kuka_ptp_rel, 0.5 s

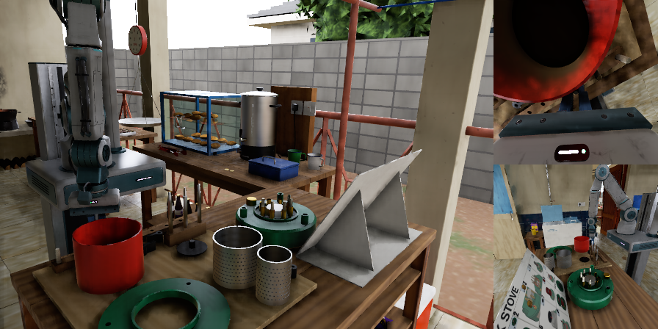R joints 16 34 -4 143 25 6 -14, 330 -92 865, -5 3 -100, -50 -86 0, 9. Torso joints 592. Camera 1156 -418 1279, -67 70 -26, 72 69 2

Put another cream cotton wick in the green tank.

PTP_REL {A1 -3.80, A2 -4.37, A3 -3.97, A4 0.43, A5 -1.01, A6 4.43, A7 1.36}
GRIP(8.2)
